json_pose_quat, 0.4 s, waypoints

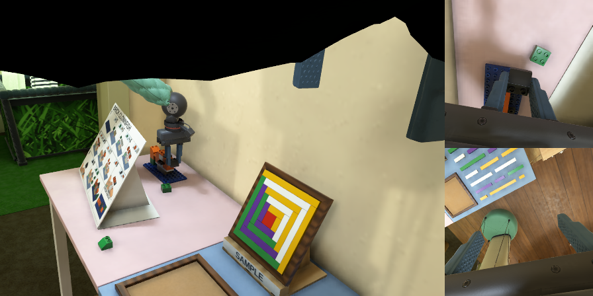R 599 -433 618, 0 0 -100, 0 -100 0, 110. L 735 587 102, 0 0 -100, -98 -20 0, 30. Base. Camera 423 -633 672, 35 86 -38, 93 -35 6
{"right": {"position": [0.599, -0.433, 0.618], "rotation": [0.000, -1.000, 0.000, 0.001], "gripper": 0.110}, "left": {"position": [0.735, 0.587, 0.102], "rotation": [0.001, 0.776, -0.631, 0.000], "gripper": 0.030}, "base": [0.000, 0.000, 0.000]}

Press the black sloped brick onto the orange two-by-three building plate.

{"right": {"position": [0.599, -0.434, 0.618]}, "left": {"position": [0.730, 0.678, 0.128], "rotation": [0.001, 0.790, -0.613, 0.000], "gripper": 0.000}}
